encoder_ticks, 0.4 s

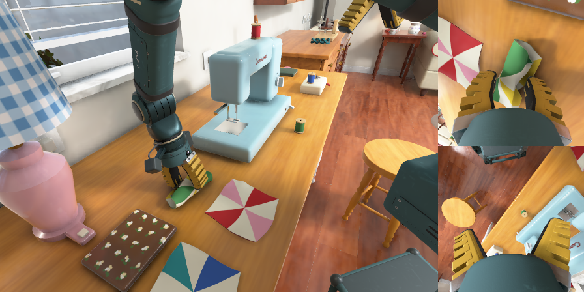R joints -28 30 4 107 -23 56 47, 464 21 314, 0 0 -100, 0 100 0, 87. L joints 47 46 5 94 -24 43 -63, 414 481 30, -16 -20 -97, 61 75 -26, 48. Torso joints 117. Camera -21 513 402, 81 -21 -54, -28 -96 -4
1732,2388,2093,3264,1786,2689,2578,87,2584,2574,2107,3121,1778,2541,1331,48,117

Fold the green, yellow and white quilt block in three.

1732,2388,2093,3264,1786,2689,2578,87,2584,2574,2107,3120,1778,2541,1331,0,117
